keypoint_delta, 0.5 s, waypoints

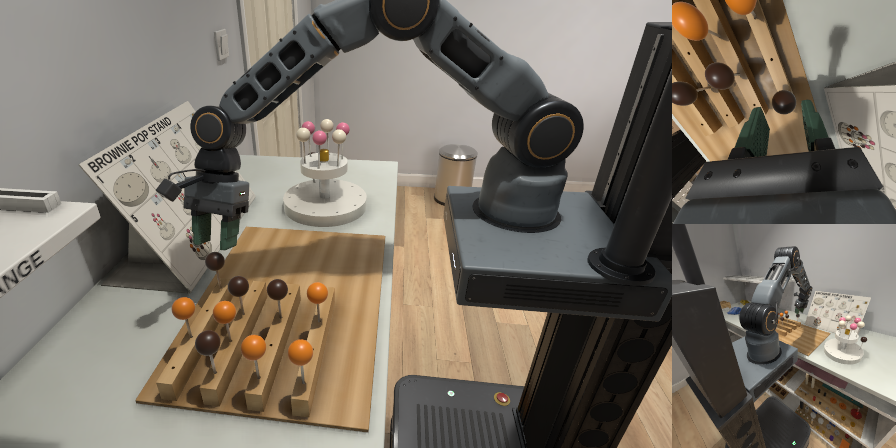R -214 395 630, -11 95 -30, -94 0 34, 42. Base. Camera 539, -1 50 86, 100 1 0

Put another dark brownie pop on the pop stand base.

R500540499489501505511500497 B500500500
